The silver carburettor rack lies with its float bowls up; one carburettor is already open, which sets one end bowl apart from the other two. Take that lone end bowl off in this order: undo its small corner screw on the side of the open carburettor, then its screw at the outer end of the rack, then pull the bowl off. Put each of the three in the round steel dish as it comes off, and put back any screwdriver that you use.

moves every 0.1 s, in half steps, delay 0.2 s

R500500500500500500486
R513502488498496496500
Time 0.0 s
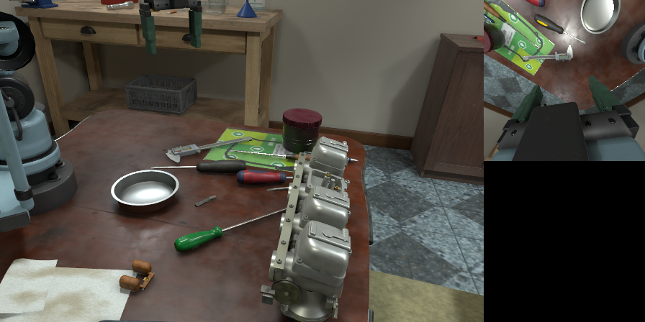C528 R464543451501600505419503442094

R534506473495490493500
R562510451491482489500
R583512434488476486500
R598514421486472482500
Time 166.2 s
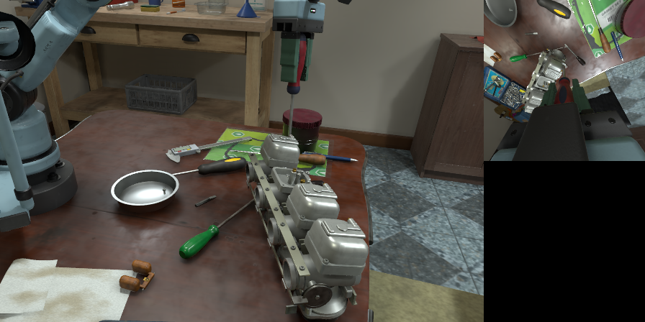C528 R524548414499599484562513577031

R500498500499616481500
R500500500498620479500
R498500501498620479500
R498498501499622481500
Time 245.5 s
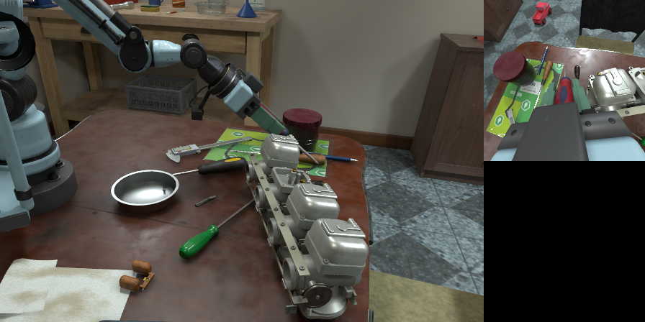C528 R519578423575566509513500401032

R483550494500500511500
R472546496497500519500
R466548497496500523500
R466550497497500525506
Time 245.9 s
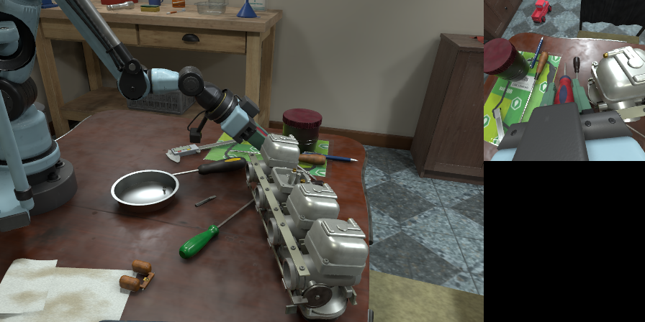C528 R517589422573568509512500401032

R468552496497500525506
R472550496496500523500
R478546498498500516506
R484534498
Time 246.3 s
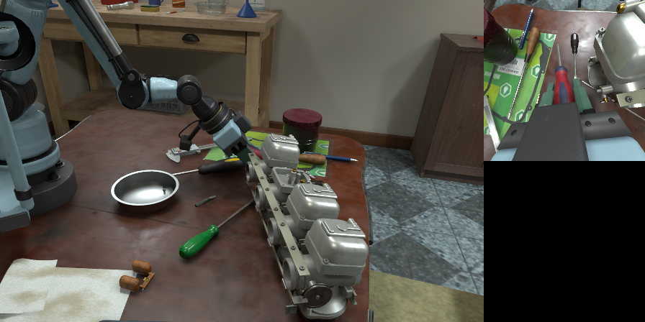C528 R511599421562578508512500401035

R493516499500500504506
hold
hold
R500502500500500500514
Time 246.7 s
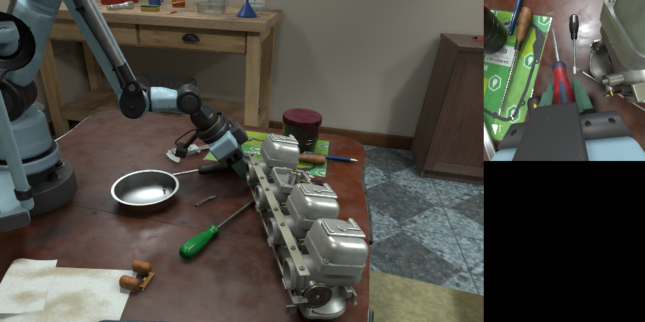C528 R508604421558581507512500401035

R500502500500500500504
R500500500500500500496
hold
hold
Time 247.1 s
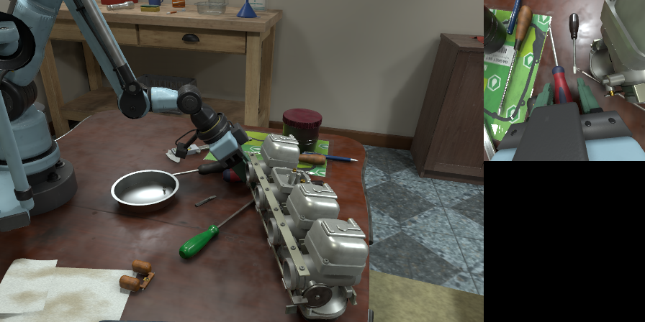C528 R508605421558581507513500401049

hold
R500500500500500500497
hold
hold
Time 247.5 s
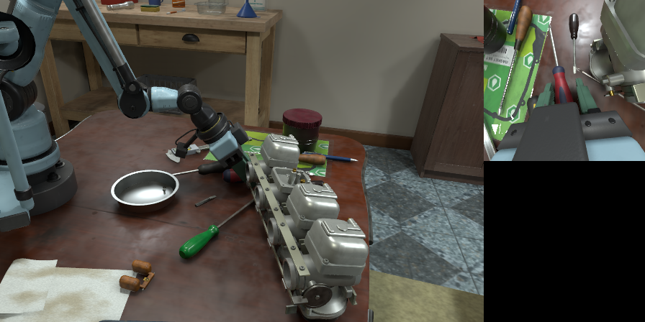C528 R508605421558581507512500401045

hold
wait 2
R496476502
R491450504
R477434512499494507500
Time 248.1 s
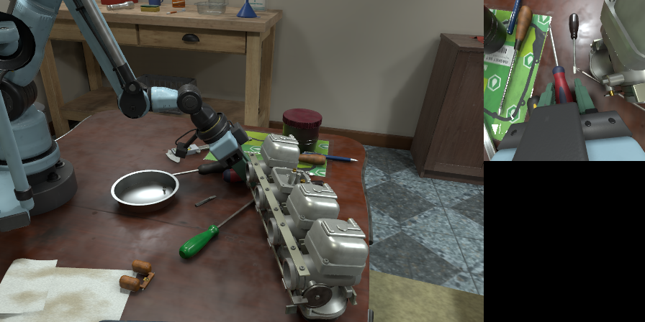C528 R508605421558581507512500401039

R464436523495486515500
R449456538492474529500
R439480546491466536500
R450502546493472531500
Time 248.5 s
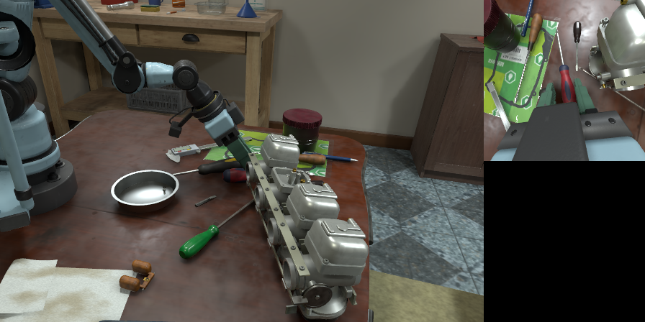C528 R504593424553584509517500401039

R470516538496484517500
R488514524499494507500
R496506510
hold
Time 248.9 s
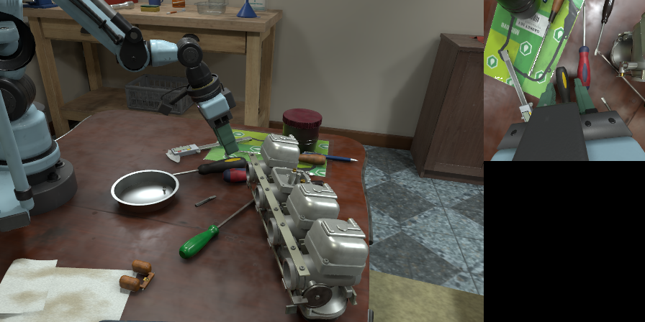C528 R494592432534593512534500406039

hold
hold
R511514500500502500500
R520528502
R522534502501502502500
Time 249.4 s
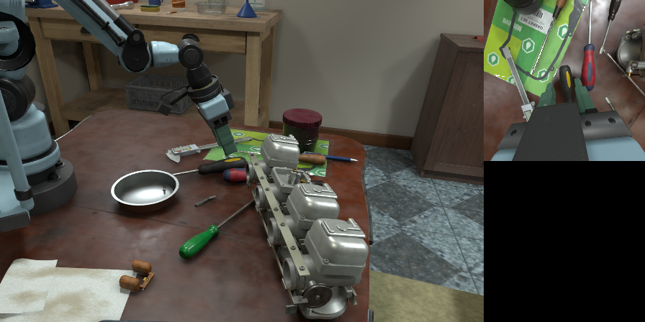C528 R493593434533594512535500406039

R516530502
R510528503
R508524503
R505516502
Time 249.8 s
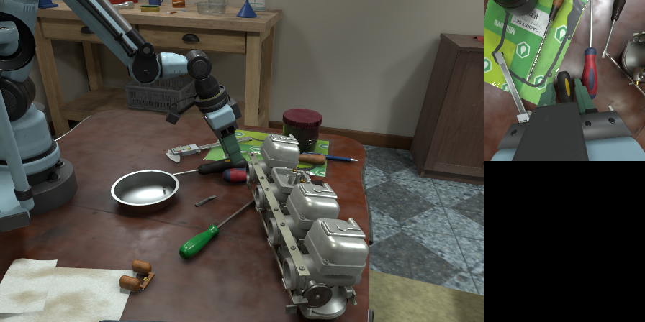C528 R497599434532594512534500406039

hold
hold
hold
R500500500500500500461
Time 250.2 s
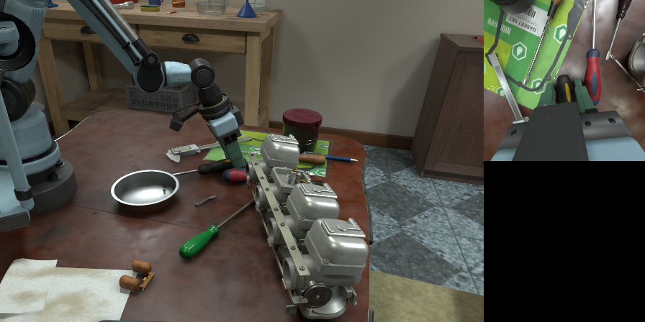C528 R498602434532594512534500406039

hold
hold
hold
hold
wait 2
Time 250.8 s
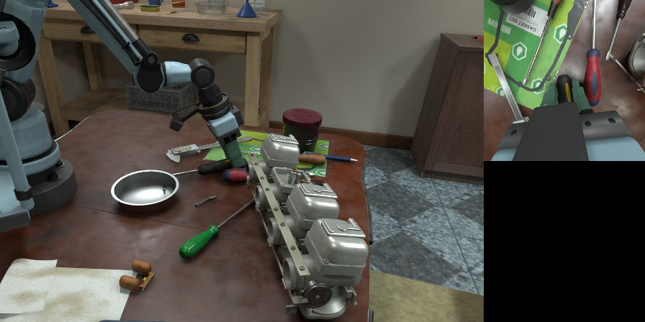C528 R498602435532594512534500406030

hold
R501496502485506495500
R500494504470514491500
R500492504462518487500
R501494502463518489500
R501496502464516491500
R499500503465516493500
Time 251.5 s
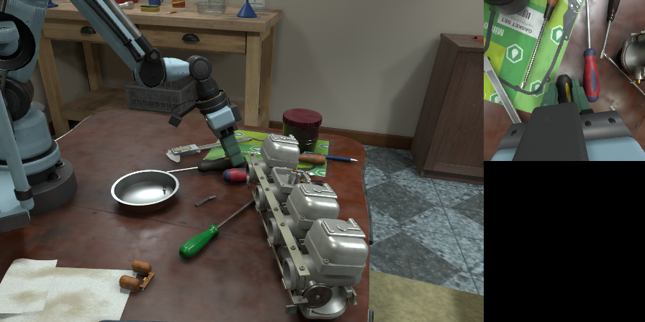C528 R498601435537593493526483405030

R499502503465518493500
R501502502467516494500
R500502500478510498500
hold
